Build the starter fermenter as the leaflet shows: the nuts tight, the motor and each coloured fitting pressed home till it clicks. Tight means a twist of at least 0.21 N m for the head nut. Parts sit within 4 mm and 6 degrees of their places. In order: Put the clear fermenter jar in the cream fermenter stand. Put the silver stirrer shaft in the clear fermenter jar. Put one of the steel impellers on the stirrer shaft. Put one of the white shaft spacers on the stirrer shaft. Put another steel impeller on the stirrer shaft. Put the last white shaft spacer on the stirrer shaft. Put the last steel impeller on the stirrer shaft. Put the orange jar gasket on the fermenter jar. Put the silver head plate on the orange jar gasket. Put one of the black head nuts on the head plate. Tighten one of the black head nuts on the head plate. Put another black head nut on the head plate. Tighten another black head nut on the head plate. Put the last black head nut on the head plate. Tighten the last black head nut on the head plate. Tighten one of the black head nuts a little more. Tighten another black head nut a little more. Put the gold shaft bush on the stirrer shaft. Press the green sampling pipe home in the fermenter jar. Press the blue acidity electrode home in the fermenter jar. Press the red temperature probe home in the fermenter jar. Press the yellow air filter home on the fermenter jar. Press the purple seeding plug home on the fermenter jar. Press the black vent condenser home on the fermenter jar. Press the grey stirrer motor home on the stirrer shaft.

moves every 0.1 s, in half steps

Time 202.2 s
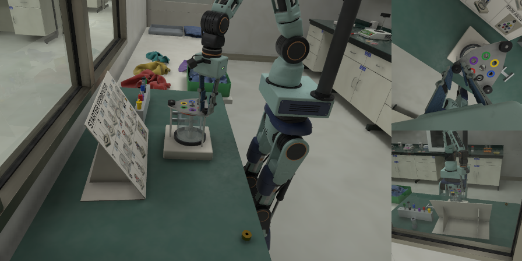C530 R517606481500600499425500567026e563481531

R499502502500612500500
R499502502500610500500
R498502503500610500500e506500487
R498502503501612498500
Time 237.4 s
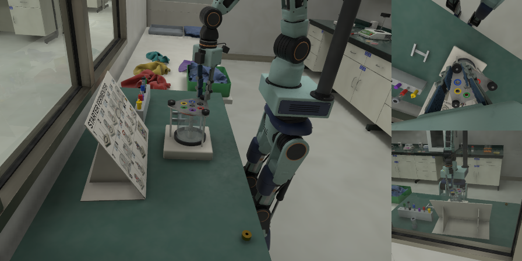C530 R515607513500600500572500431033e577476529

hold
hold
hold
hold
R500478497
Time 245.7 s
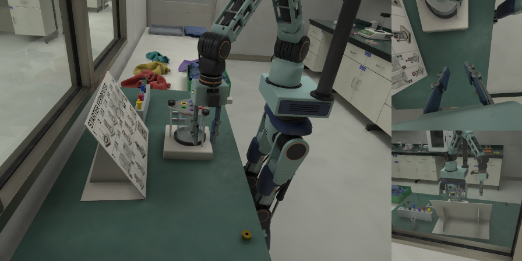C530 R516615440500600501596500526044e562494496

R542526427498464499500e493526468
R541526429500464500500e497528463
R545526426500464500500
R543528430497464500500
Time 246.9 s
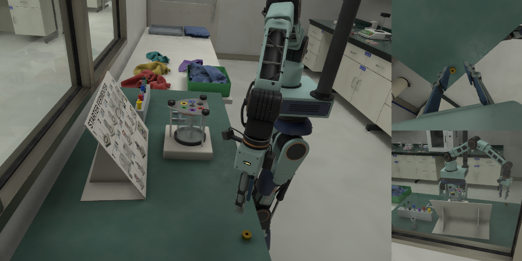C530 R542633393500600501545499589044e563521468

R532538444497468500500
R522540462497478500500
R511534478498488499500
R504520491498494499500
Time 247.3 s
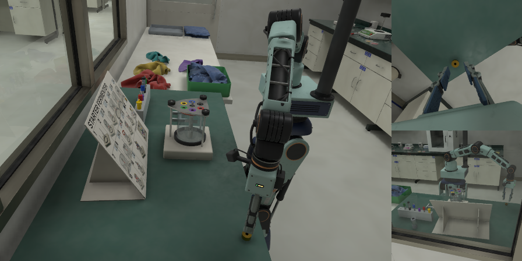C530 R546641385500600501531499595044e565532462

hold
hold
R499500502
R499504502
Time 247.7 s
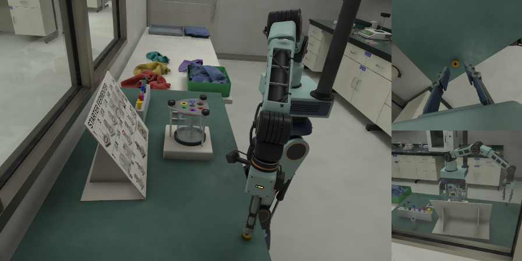C530 R546641385500600500531500595044e564532462

R498520499
R498536499
R500540497
R498532499
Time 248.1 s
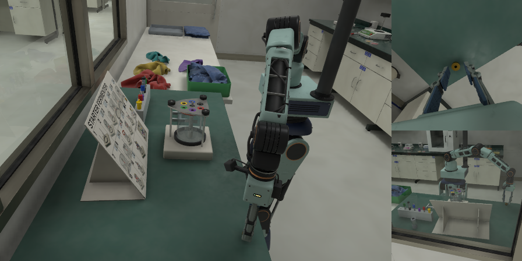C530 R546648385500600500531500595044e564536460

R500524500
R498518499
hold
hold
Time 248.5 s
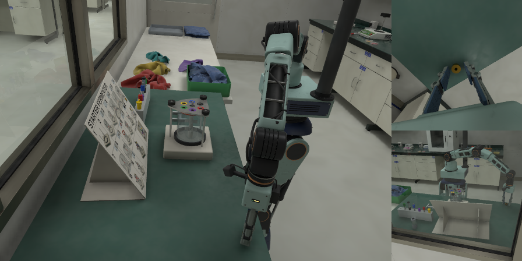C530 R546651385500600500531500595044e564539460

R500500500500500500460
R500500500500500500460
R500500500500500500460
R500500500500500500462
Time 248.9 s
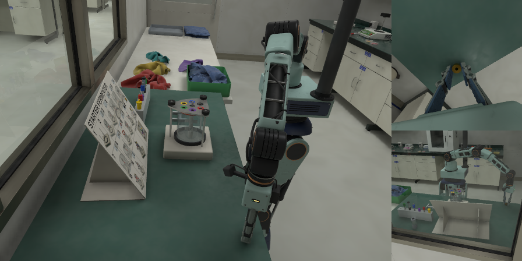C530 R546651385500600500531500595025e564539460

hold
hold
hold
hold
R502476501
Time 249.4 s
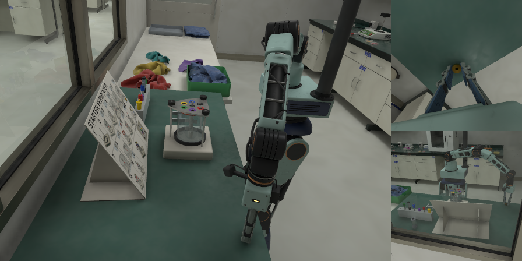C530 R546651385500600500531500595025e564539460

R501448506499498502500
R493420520499492502500
R486410537503486500500e485426541
R479412557501484498500
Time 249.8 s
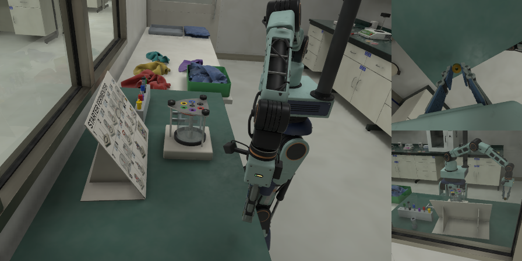C530 R544634390499600499524501597025e563526465

R474422575501484498500
R467436584501484498500
R463446587503484500500
R464454592503484500500
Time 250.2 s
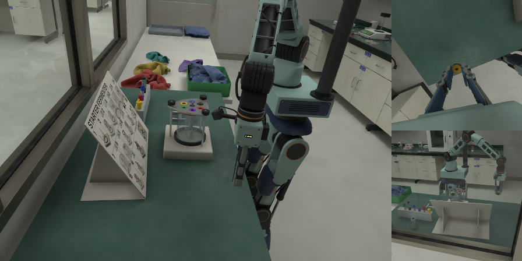C530 R537620409499600499512501599025e559507480

R467458594503484500500
R468458597503484500500
R464458599503484500500
R465462598501484498500
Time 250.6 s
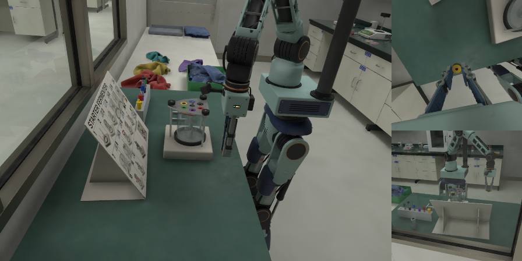C530 R529611430499600499500501600025e559495496

R465464600501482498500
R464466602503484500500
R464468599503484500500
R462466598503484500500
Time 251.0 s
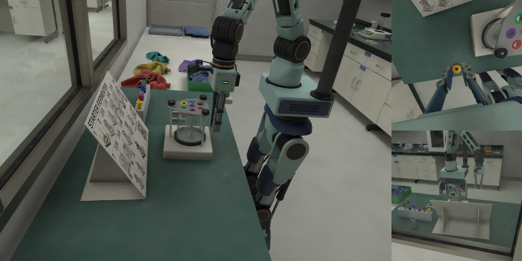C530 R522604452499600499487501599025e561486512

R462462595501484498500
R463462597501484498500
R463464597503484500500
R462460598503484500500
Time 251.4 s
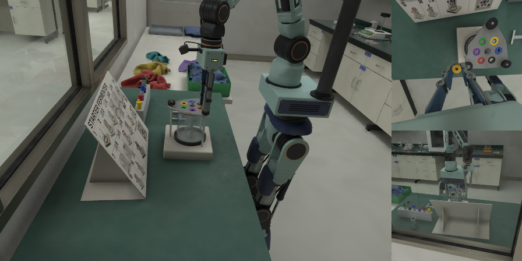C530 R514596473499600499475501597025e567480524

R462460598503484500500
R463470597500484500500
R468486590500486500500
R475506566502490501500
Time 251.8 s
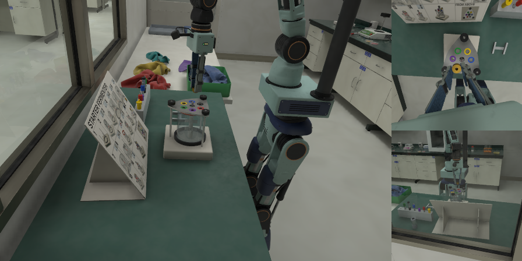C530 R506591494500600499464501593025e572477532

R484522536503494500500
R494518513
hold
R502500501
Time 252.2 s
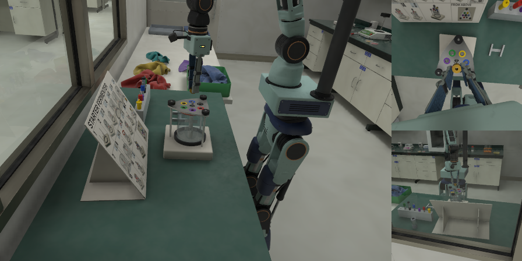C530 R505593497500600500462500593025e570478533

hold
R500504500
R500522500
R502540501
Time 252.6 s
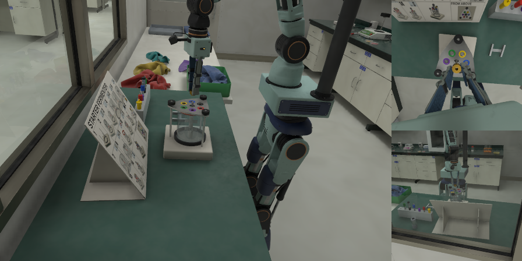C530 R505597497500600500462500593025e569478533

R502540501e478510504
R500528500
R500522500
R501520498
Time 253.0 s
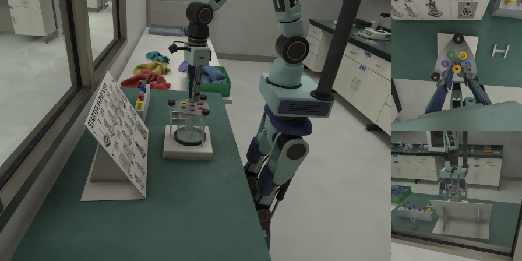C530 R505603497500600500463500593025e565480533

R500520500
R498518499
R498516499
R497514500
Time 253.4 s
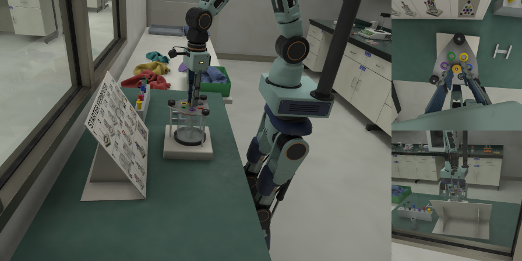C530 R505607497500600500462500593025e562481533

R499508502
hold
hold
R500502500500500500515
R500502500500500500513
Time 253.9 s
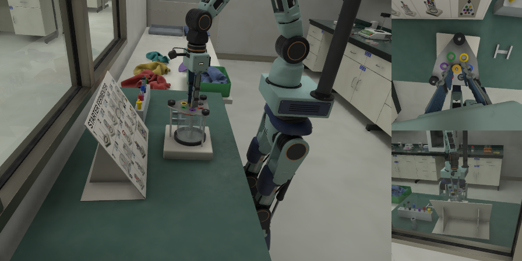C530 R505608497500600500462500593026e562481533

hold
R500500500
hold
hold
R502478501
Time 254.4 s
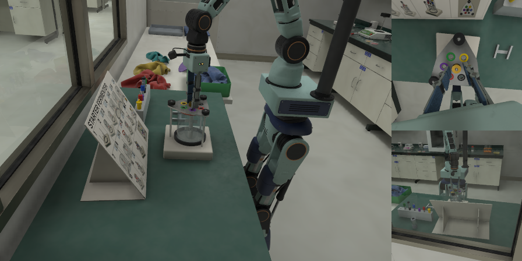C530 R505608497500600500462500593038e562482533

R501456506
R486444527500494500500
R468448551500486500495
R456472572500482500500
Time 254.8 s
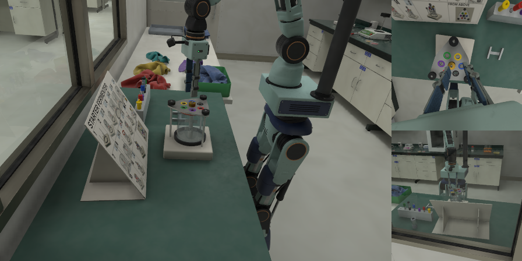C530 R502597502500600500458500591036e567479536

R450496584500480500500
R445508591500478500500
R442510591500478500500
R445510588502480501500
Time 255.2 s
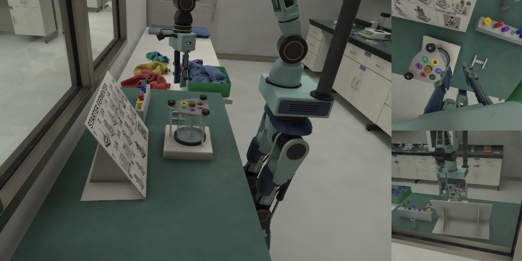C530 R490598522500600499444501583033e562481542

R445512588502480501500
R444512585502480501500
R444510585502480501500
R444506585502480501500
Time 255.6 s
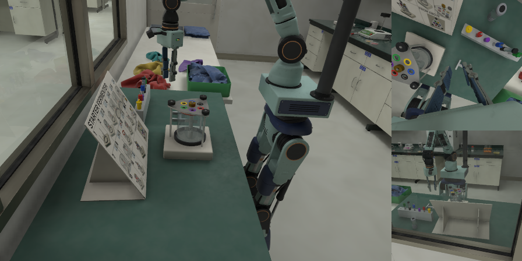C530 R478600541500600499432501573033e554486550

R443504587500480500500
R441506590500478500500
R442510589502480501500
R447512588500480503500
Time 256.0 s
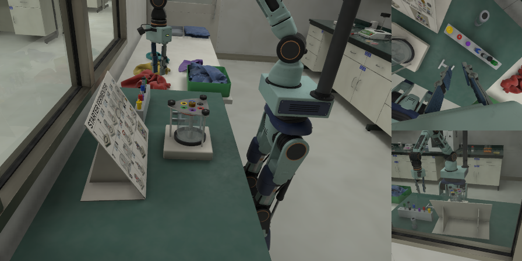C530 R466601560501600499421501561033e545495559

R448512591500480503500
R449512592502480501500
R449512589502480501500
R451518583502480501500
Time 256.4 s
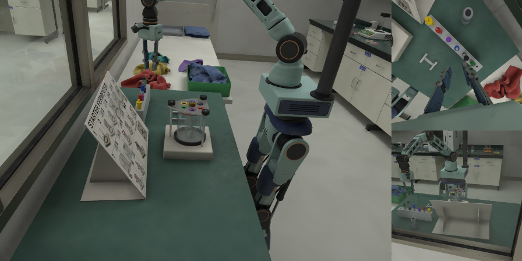C530 R454604580501600499412501548033e536506569

R456524572500482503500
R468532548500488503500
R481532526502494501500
R491520509
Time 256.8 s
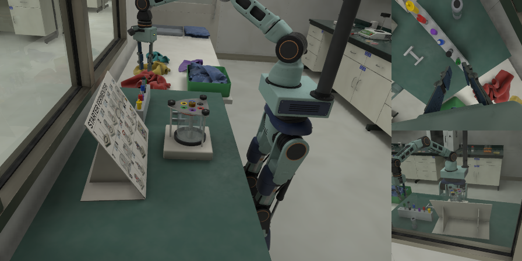C530 R447610592501600499408501539033e530518574

hold
hold
hold
R500522500
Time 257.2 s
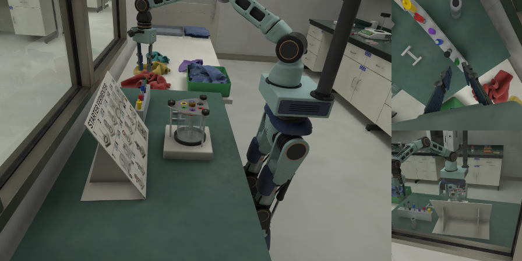C530 R447611592500600500408500539033e530518574

R500546500
R497554500
R497542500
R498530499
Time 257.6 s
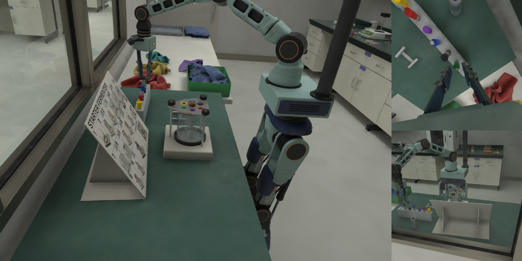C530 R447621592500600500408500539033e528523575

R500520500
R500512500
hold
hold
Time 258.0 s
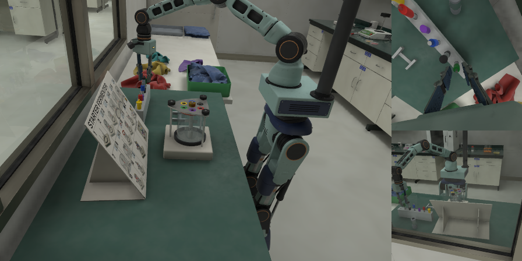C530 R447624592500600500408500539033e527524575

R500498500500500500467
hold
hold
hold
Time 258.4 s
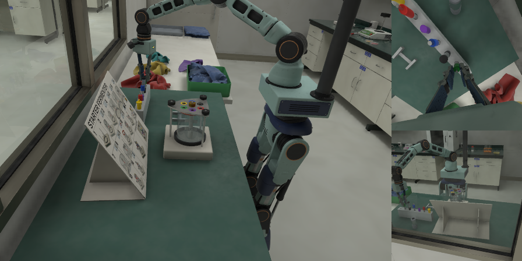C530 R447624592500600500408500539018e527524575

hold
hold
hold
hold
R500478503
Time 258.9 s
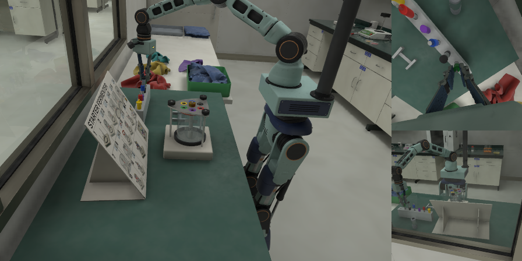C530 R447623592500600500408501539018e527524575

R499454504
R499438504
R500438503
R500434500
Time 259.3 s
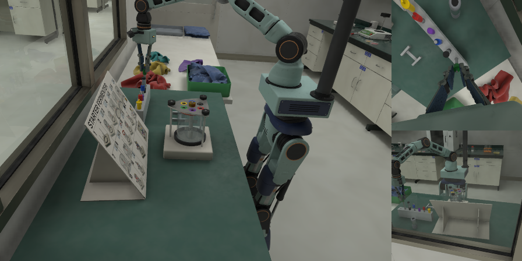C530 R447610593500600499408501539018e529519574

R502430497
R518422488500506500500e528456495
R541420480500512500500e546436494
R566432476500516500500
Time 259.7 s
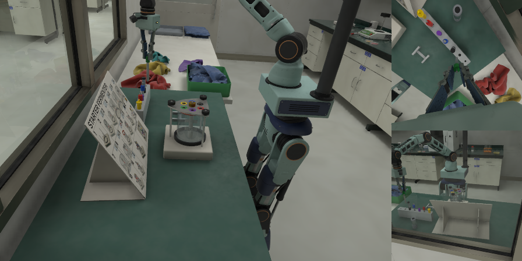C530 R453594590499600500411499545018e536509573

R584446469498518499500
R592462457498518499500
R593474448500520497500
R585482435500520497500
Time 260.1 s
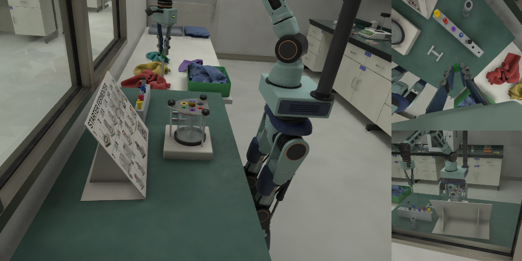C530 R472586580499600500418499557018e553491566

R572484426500518497500
R558482416500518497500
R545480409497520498500
R532480403498518499500
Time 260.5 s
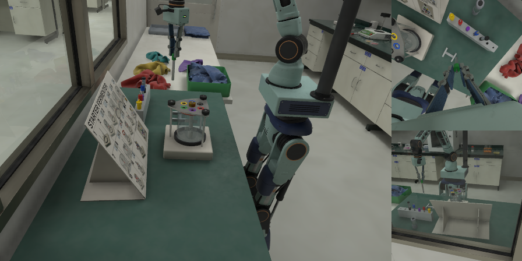C530 R484582561499600500427499568018e566481556

R523482399498518499500
R517486397500518497500
R514490397498518499500
R515490396498518499500
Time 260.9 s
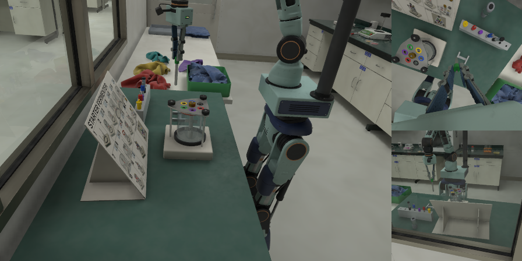C530 R488579539500600500437500578018e570479547

R516486391498520499500
R516484391500520500500
R513484392499518502500
R518486392497518500500
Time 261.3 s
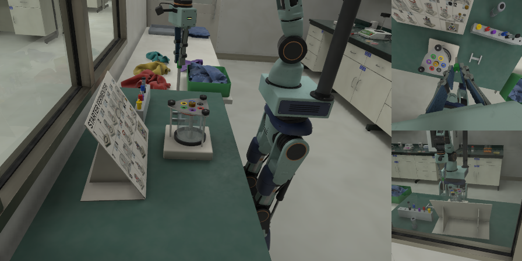C530 R491576515499600500449499586018e571478541

R522490393498518499500
R526496401498518499500
R527502411498516499500
R520514438499512502500
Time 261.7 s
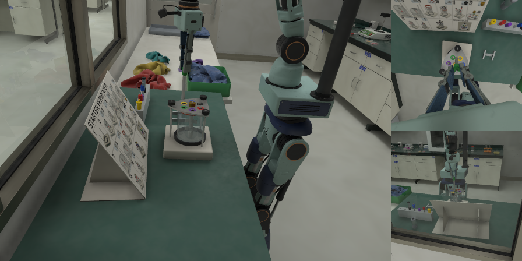C530 R497575494500600500461500592018e570478536

R510524468499506502500
R504518491
R501506498
R500500500
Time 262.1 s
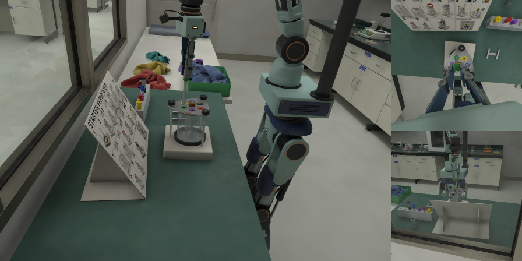C530 R498579492499600500462500593018e569479535

hold
hold
R500508503
R503518502
R503522502
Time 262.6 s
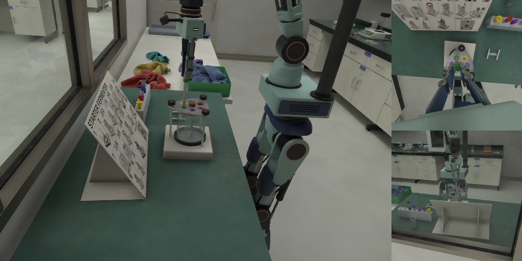C530 R498581492499600500462500593018e568479535

R503524500
R501536498
R498550499
R498560499e466512503
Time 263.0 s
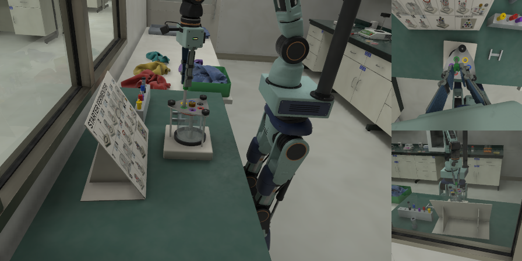C530 R498589492499600500462500593018e565480534

R500558500
R500556500
R501550498
R501538498
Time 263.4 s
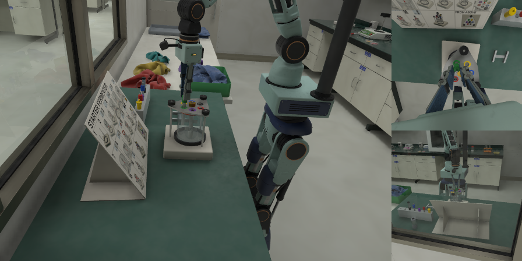C530 R498601492499600500462500593018e559483534

R500526500
R502518501
R502516501
hold
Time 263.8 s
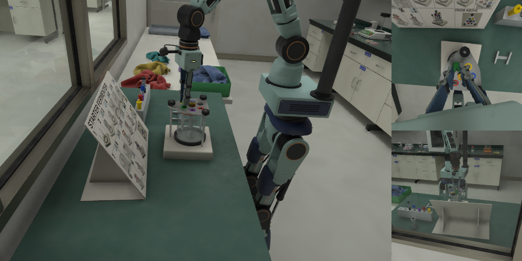C530 R498605492499600500462500593018e556484534

hold
R503506500
R503504500
R503500500
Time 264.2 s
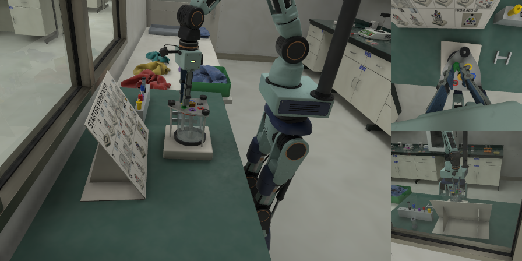C530 R498605492499600500462500593018e556484534

R504498501
R504496501
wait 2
R503498500
R503500500501500498515
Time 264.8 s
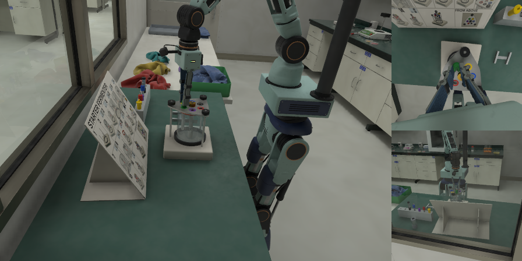C530 R498605492499600500462500593018e557484534

R503500500500500497508
R500500500
hold
hold
hold
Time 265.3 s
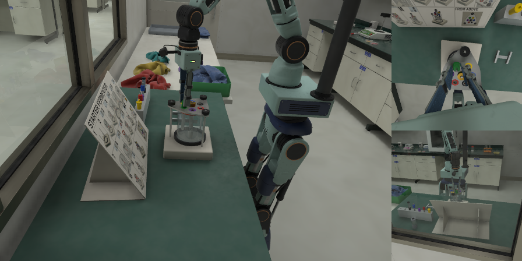C530 R498605492500600499462501593026e556484534

R500478500
R499454502
R493438510502498501500
R484440526502492501507
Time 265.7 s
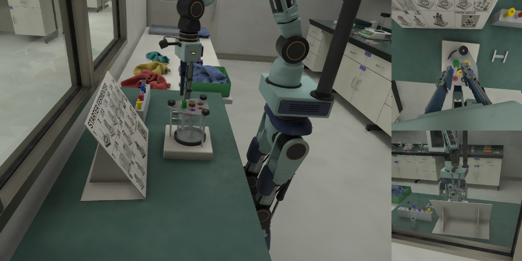C530 R497596493499600500461500592026e560482535

R465464553500484500500
R449494579498478499500
R442514589498476499500
R444520585501476498500
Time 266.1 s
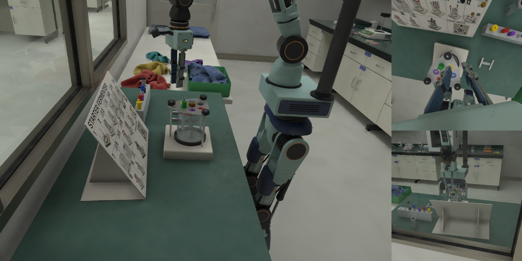C530 R488593507500600499448501586033e559483540

R446518582502476501500
R446516582502476501500
R447514585502476501500
R447514585500476500500
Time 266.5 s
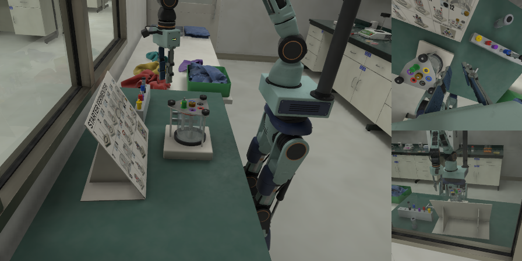C530 R476597526500600500433501575033e551488548

R446514587500476500500
R446516587500476503500e468534546
R444516585500476503500e466538547
R443518590502476501500
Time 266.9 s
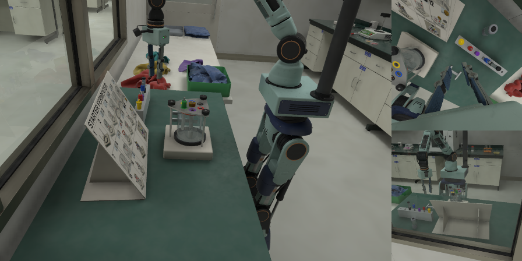C530 R464600545500600499421501561033e543495558

R440520588502476501500
R439520582502476501500
R444526575500478503500
R454534565500480503500
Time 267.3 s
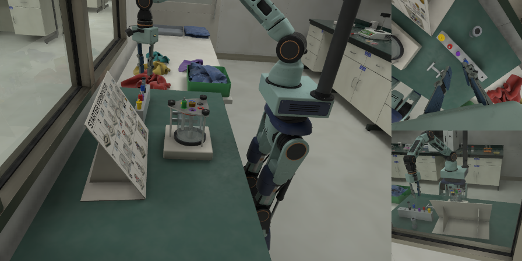C530 R451605563500600499411501546033e534507566

R470538542502486501500
R483534520502492501500
R494520505
hold
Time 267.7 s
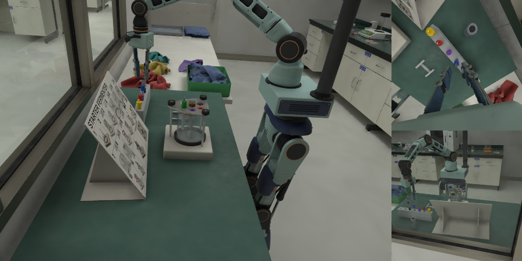C530 R447611569501600499408501539033e530514569

R500500500
hold
R500504500
R502520501
